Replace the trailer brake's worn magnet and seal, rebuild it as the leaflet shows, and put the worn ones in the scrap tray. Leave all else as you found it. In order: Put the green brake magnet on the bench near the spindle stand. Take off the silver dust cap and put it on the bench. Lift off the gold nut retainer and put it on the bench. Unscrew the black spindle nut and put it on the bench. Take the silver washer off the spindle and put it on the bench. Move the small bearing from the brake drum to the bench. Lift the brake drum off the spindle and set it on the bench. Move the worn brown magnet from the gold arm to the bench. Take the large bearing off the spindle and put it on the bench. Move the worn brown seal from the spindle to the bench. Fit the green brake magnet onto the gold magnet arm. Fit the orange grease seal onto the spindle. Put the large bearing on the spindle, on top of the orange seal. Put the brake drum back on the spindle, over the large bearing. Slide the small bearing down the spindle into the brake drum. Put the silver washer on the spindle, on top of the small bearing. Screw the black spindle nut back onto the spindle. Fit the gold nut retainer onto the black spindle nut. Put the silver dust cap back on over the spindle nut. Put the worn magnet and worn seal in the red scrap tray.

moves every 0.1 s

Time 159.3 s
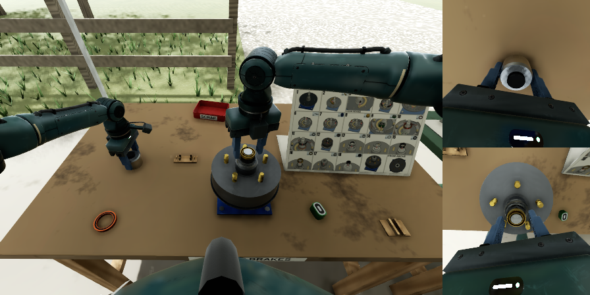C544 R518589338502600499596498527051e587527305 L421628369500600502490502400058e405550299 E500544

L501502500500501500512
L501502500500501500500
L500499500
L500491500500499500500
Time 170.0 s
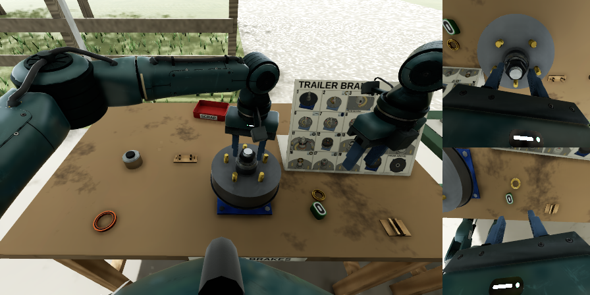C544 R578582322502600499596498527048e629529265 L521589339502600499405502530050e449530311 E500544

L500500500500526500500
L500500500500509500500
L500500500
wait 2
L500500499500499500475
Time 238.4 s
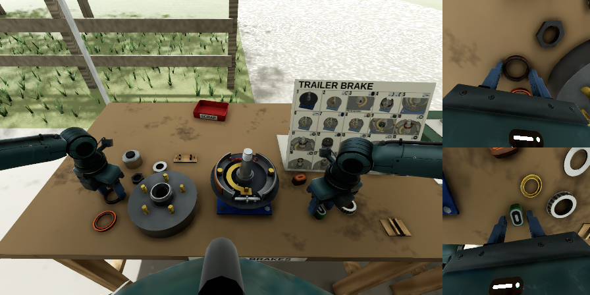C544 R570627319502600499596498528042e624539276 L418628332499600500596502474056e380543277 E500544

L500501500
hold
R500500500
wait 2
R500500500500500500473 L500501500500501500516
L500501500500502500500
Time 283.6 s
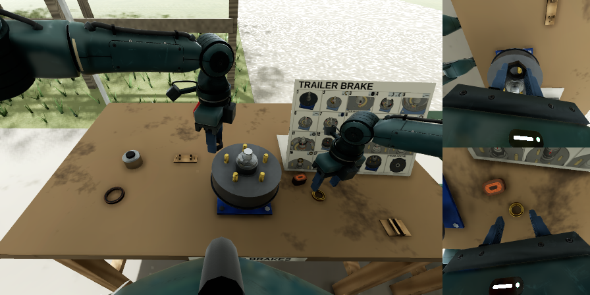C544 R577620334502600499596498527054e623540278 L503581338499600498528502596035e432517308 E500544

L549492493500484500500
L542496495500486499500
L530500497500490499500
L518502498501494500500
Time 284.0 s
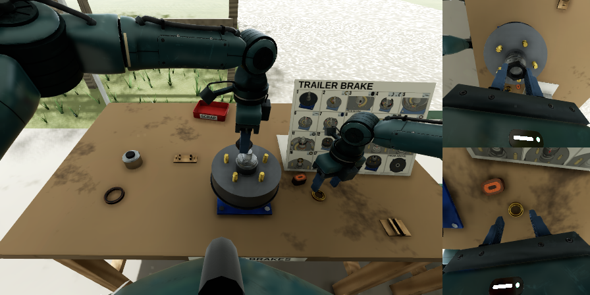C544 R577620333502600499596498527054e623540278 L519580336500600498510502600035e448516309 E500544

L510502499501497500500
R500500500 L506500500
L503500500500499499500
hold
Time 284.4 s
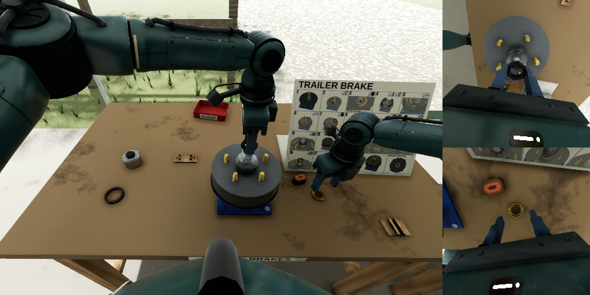C544 R577620334502600499596498527054e623540278 L522580336500600498507502600035e450517309 E500544

L500500500500500500500
hold
hold
hold
L499503500
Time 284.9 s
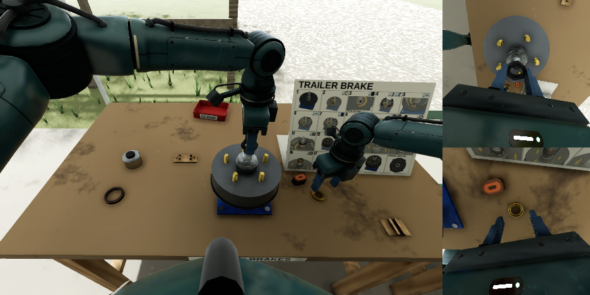C544 R577620334502600499596498527054e623540278 L522580336500600498507502600035e451517309 E500544

L499506500
L499508500
L500509500
L500509500
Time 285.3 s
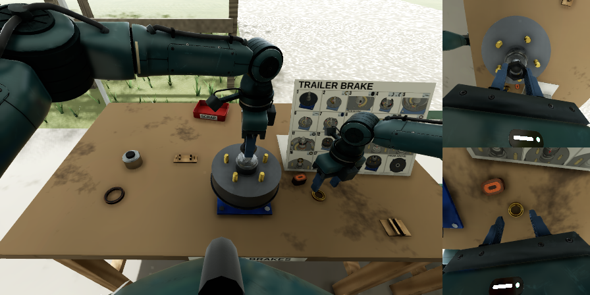C544 R577620334502600499596498527054e623540278 L521583336500600498507502600035e450518309 E500544

L501509500
L501508500
L501507500
hold
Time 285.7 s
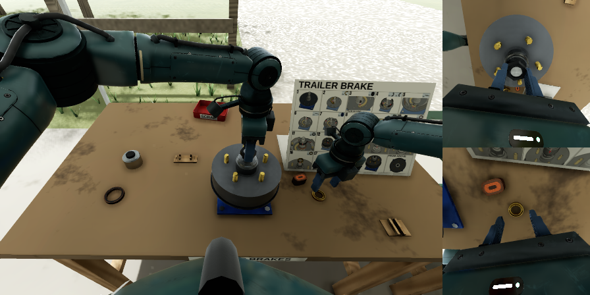C544 R577620334502600499596498527054e623540278 L522587336500600498507502600035e451520310 E500544

hold
hold
hold
hold
L501499500500519500500e502499500
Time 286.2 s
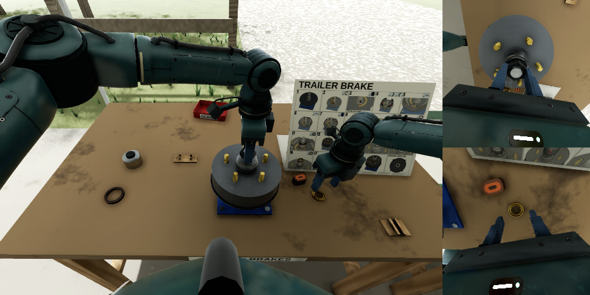C544 R577620334502600499596498527054e623540278 L521587336500600498510502599035e451520310 E500544

L501499500500538500500
L501500500500549500500
L501500500500554500500e500504501
L501500500500556500500
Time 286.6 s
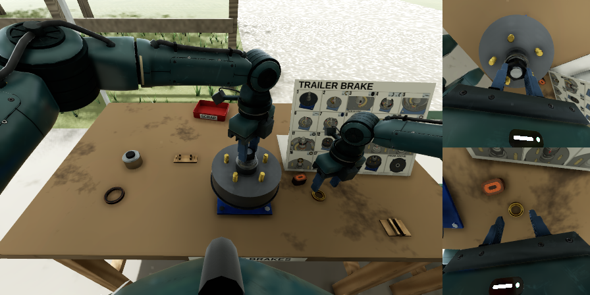C544 R577620334502600499596498527054e623540278 L520587335499600499575502566035e450522310 E500544

L501500499500556500500
L501500499500556500500
L501500499500556500500e500505501
R500500500 L500500499500556500500
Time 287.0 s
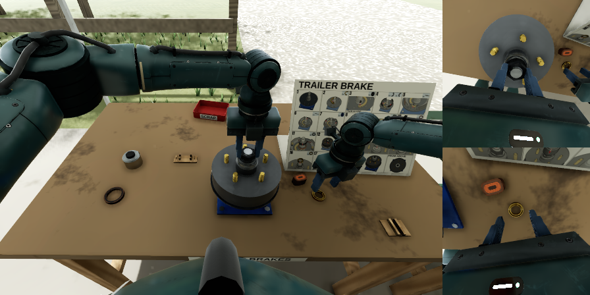C544 R577620334502600499596498527054e623540278 L518588335498600500599502489035e450525310 E500544

L500500499500556500500e500504501
L500500499500556500500
L500500499500556500500
L500500500500556500500e499502500
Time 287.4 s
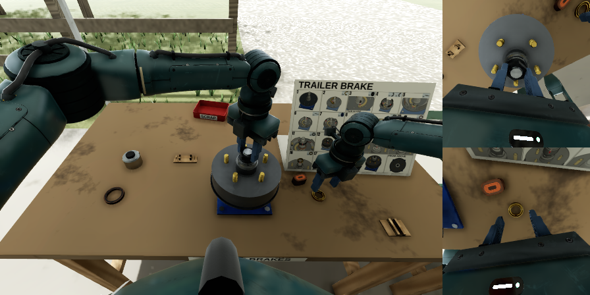C544 R577621334502600499596498527054e623540278 L517588336499600501559502419035e449527311 E500544

L499500500500555500500
L499500500500555500500
L499500500500556500500e500504501
L499500500500556500500
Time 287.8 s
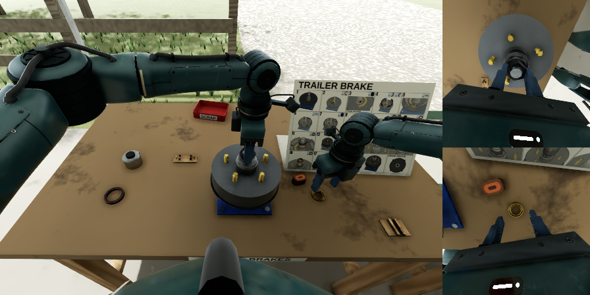C544 R577621334502600499596498527054e622541278 L517588338500600502480502402035e449529311 E500544

L499500500500556500500
L499500500500556500500e499502500
L499500500500556500500
L499500500500555500500
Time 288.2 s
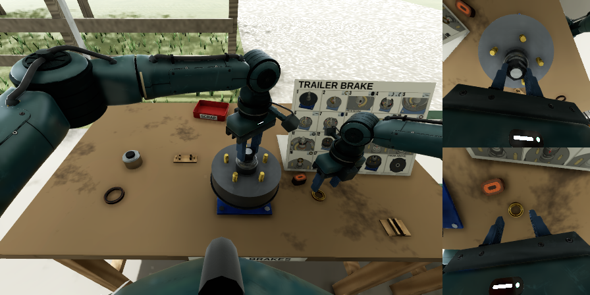C544 R577620334502600499596498527054e622540278 L519588339501600501414502449035e449530311 E500544

L500500501500555500500e500501500
L500500501500556500500
L500500501500556500500
L500500501500555500500e500502500
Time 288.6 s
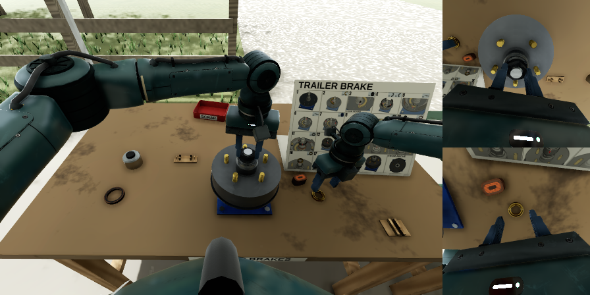C544 R577621334502600499596498527054e623540278 L521588339502600500404502529035e449532311 E500544

L500500501500555500500
L501500500500552500500
L501500500500544500500e501501500
Re499496502 L501500500500527500500
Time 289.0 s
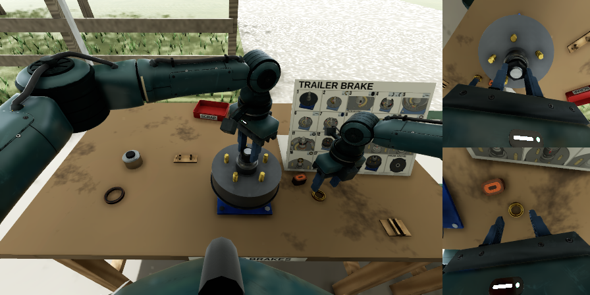C544 R577620334502600499596498527054e623540278 L522588338501600499445502584035e449532311 E500544

hold
hold
hold
L501500500500499500515
L501500500500495500500
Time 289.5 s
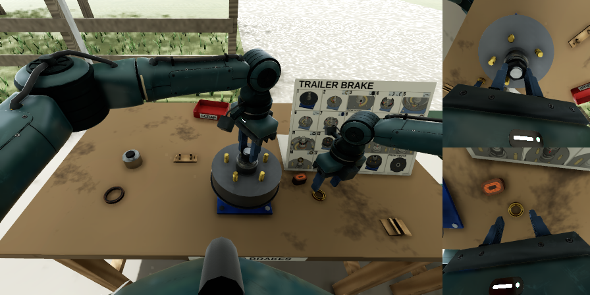C544 R577620334502600499596498527054e622539278 L522587338501600499448502586035e449532311 E500544

L501500500500481500500
L500501500500466500500e500498500
L500501500500454500500
L500500500500447500500e501496500
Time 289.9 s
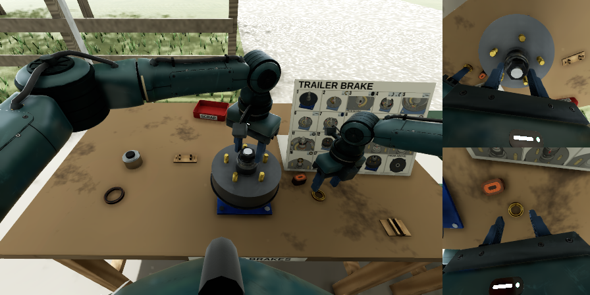C544 R577620334502600499596498527054e622539278 L522588338502600499422502562050e449532311 E500544

L500500500500445500500
L499499500500444500500
L499500500500444500500e500498500
L500500500500444500500
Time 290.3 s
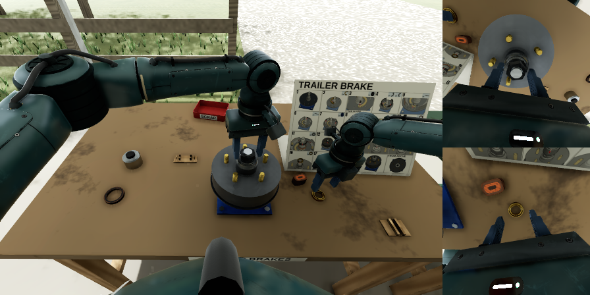C544 R577621334502600499596498527054e622539278 L519588340502600501403502474050e449531311 E500544

L501500500500445500500e500495499
L500500501500445500500
L500500501500444500500
L500500500500444500500e502496500
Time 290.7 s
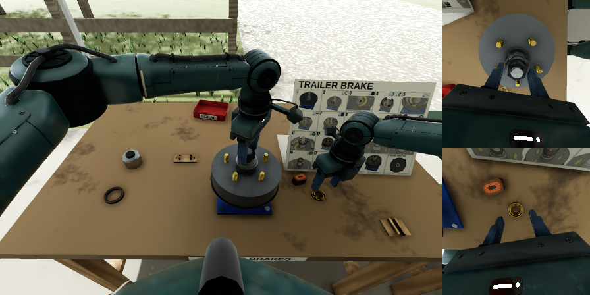C544 R577620334502600499596498527054e622539278 L518588339501600502454502411050e449529311 E500544

L500500499500445500500
L501500500500445500500
L501501500499444500500e501496499
L500500500500444500500
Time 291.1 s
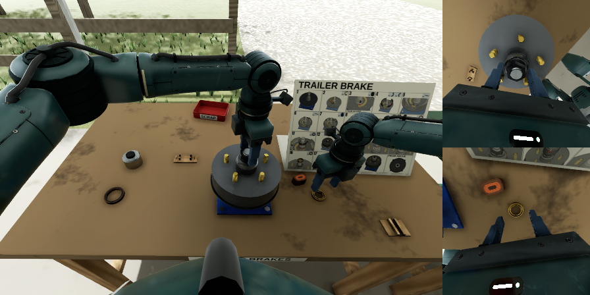C544 R577621334502600499596498527054e622539278 L517588337499600501534502406050e450528311 E500544

L500499500500444500500
L500500500500444500500e500495499
L500501500500445500500
L500500499500445500500
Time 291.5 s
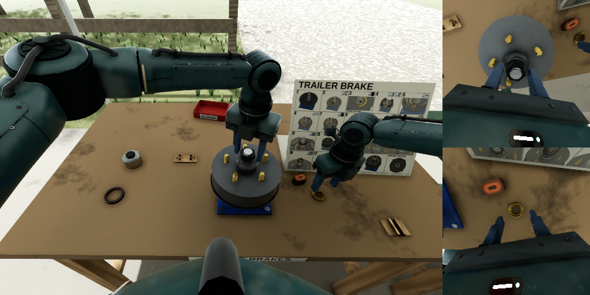C544 R577621334502600499596498527054e622539278 L518588336498600501593502462050e450526311 E500544

L500499499500444500500e500495499
L499499500500444500500
L500500500500445500500
L500501500500445500500e501494499
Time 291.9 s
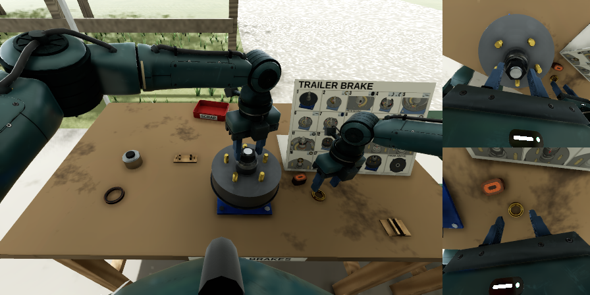C544 R577620334502600499596498527054e622539278 L520588335498600499590502543050e450524310 E500544

L500500500500449500500
L500499500500457500500
L500499500500474500500
hold
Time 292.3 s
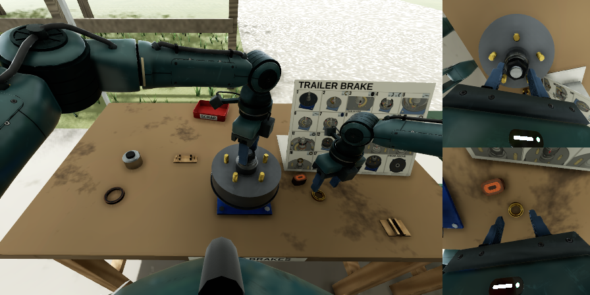C544 R577621334502600499596498527054e622539278 L521588335499600498549502587050e451523310 E500544

hold
hold
L499500500500500500500
hold
L500500500
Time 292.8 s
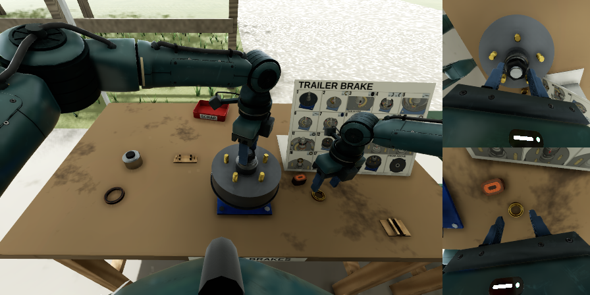C544 R577621334502600499596498527054e622539278 L521588335499600498548502588050e450523310 E500544

hold
L500500500500500500475
L499500500500501500500
L499500500500502500500
hold
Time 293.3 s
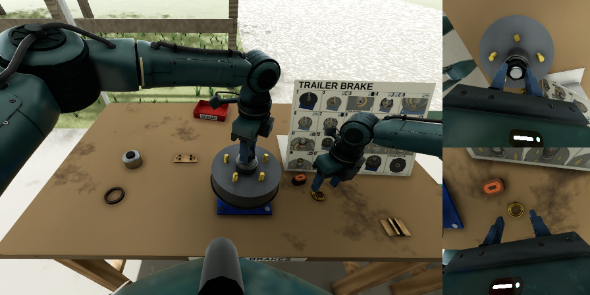C544 R577621334502600499596498527054e622539278 L521588335499600498550502587036e450523310 E500544

L500500500500503500500
L500500500500518500500e501499500
L500500500500534500500
L500500500500546500500
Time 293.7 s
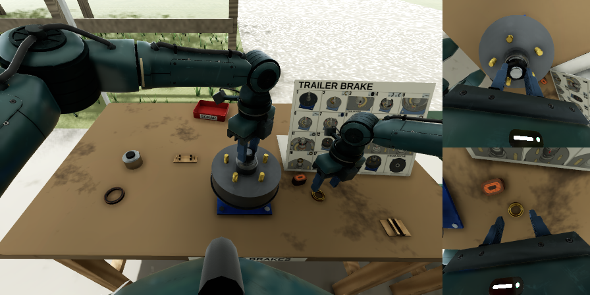C544 R577621334502600499596498527054e622539278 L520588335499600499576502565035e450523310 E500544

L500500500500553500500e499506501
L500500499500555500500
L499500499500555500500e498505501
L499500499500556500500
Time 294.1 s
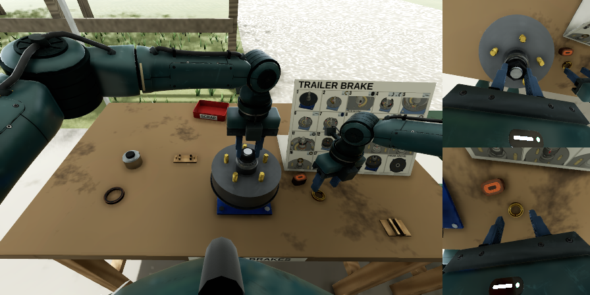C544 R577620333502600499596498527054e622539278 L518588335498600500600502499035e449525310 E500544

L499500500500556500500e498502500
L499500499500556500500
L499500499500556500500
L499500499500556500500e499505501
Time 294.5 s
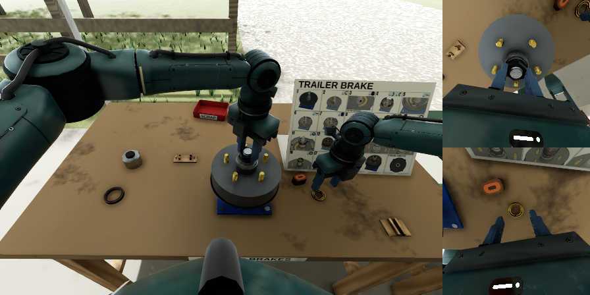C544 R577620334502600499596498527054e622539278 L517588336499600502558502418035e449527311 E500544

L499500500500555500500
L498500500500555500500e500502501
L498500500500556500500
L498500500500556500500
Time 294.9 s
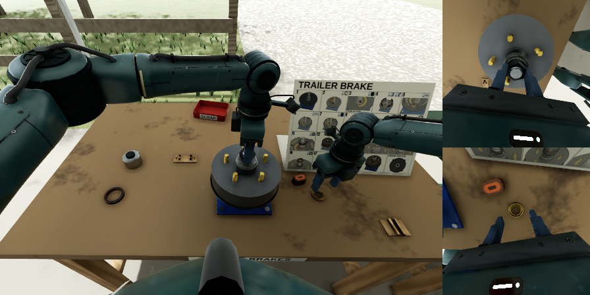C544 R577621334502600499596498527054e622539278 L517588338500600502478502402035e449529311 E500544

L499500501500555500500e499502500
L499500501500555500500
L499500500500556500500
L499500501500556500500e499501500
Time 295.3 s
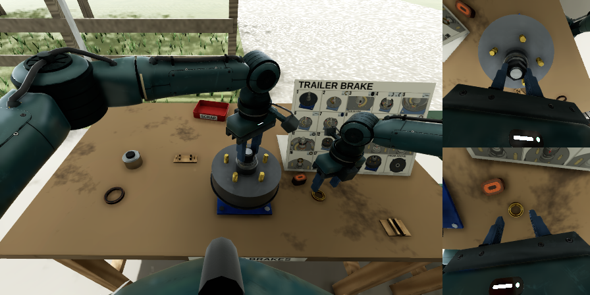C544 R577620334502600499596498527054e622539278 L519588339502600501413502450035e449531311 E500544

L499500501500556500500
L499500501500555500500
L499501501500555500500
L500500501500556500500e501500500
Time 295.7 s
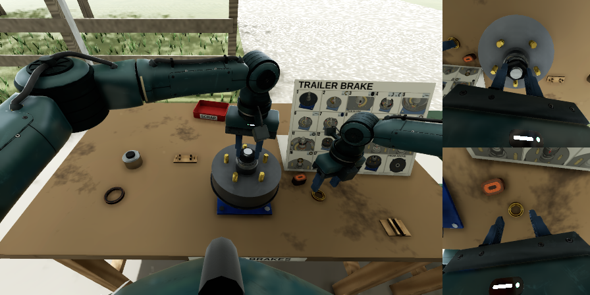C544 R577620334502600499596498527054e622539278 L521588339502600499405502530035e448532311 E500544

L500500501500555500500
L500500501500551500500
L500500501500544500500
L500500501500527500500
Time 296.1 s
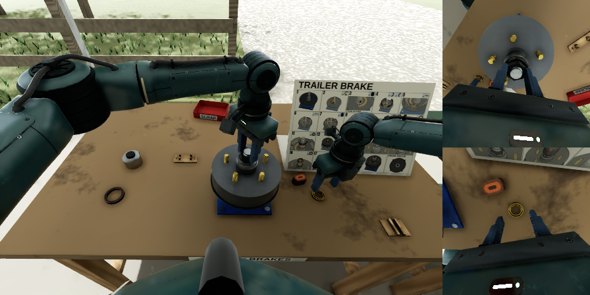C544 R577620334502600499596498527054e622539278 L521588338501600498446502584035e449533311 E500544

hold
hold
hold
L500500501500499500515
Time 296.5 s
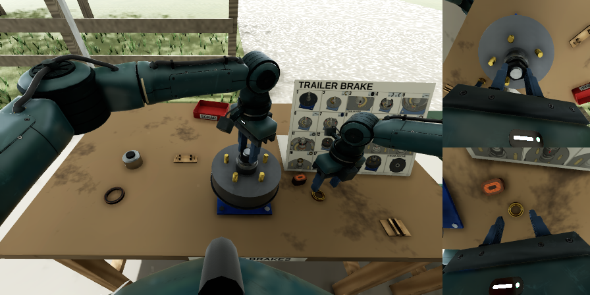C544 R577620334502600499596498527054e622539278 L521588338501600498449502586035e449533311 E500544

L500500501500495500500
L500500500500481500500e501495500
L500500499500465500500
L500500499500454500500
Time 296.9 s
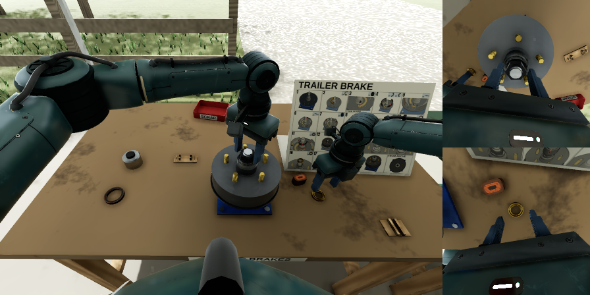C544 R577621334502600499596498527054e622539278 L521588338502600499422502562050e448532311 E500544

L500500500500448500500e500499500
L500500501500445500500
L500500501500444500500e501497500
L500500500500444500500
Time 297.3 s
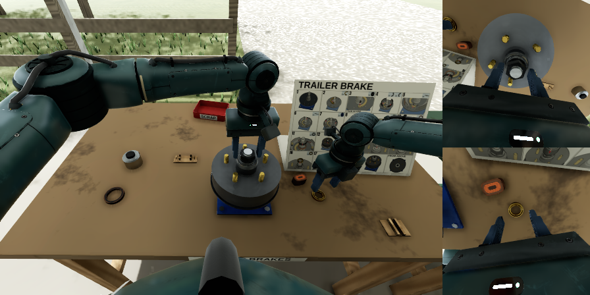C544 R577621334502600499596498527054e622539278 L519588340502600500401502485050e448531311 E500544

L500500500500444500500e502494500
L500500500500444500500
L500500500500445500500
L500500499500445500500
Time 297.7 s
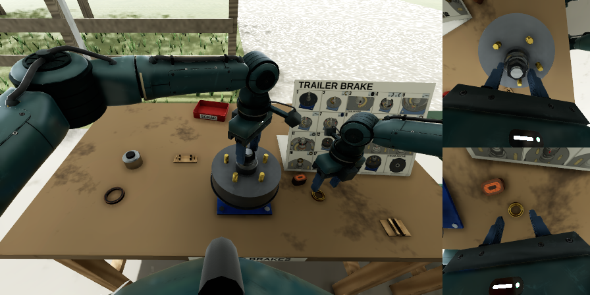C544 R577621334502600499596498527054e622539278 L518588339501600502444502417050e449530311 E500544

L500500499499444500500e502497500
L501500500499444500500
L501499500500445500500
L500500499500445500500e501496500
